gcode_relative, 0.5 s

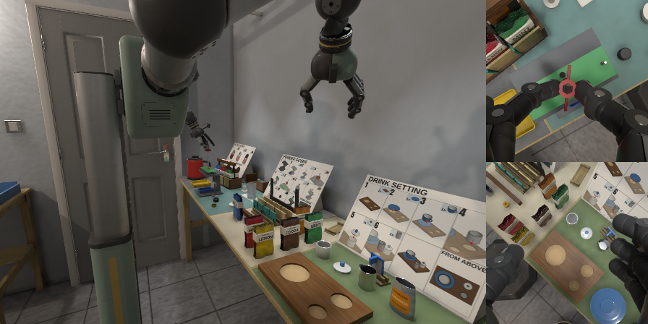R 414 -423 1322, 45 45 -77, 71 -71 0, 79, tips 0 -49 145, 23 47 146, 0 47 147, -23 48 147. L 403 595 1105, 43 -24 -87, -56 -83 -4, 8, tips 0 14 144, 23 -79 145, 0 -12 145, -23 -78 145. Base. Camera -33 -860 1296, 42 89 -19, 90 -43 -1

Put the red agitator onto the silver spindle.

T1 G91 G1 X0.0 Y0.0 Z0.0 A0.0 B0.0 C0.0 S79.3
T2 G91 G1 X0.5 Y-0.2 Z-10.3 A0.0 B0.0 C0.0 S0.0
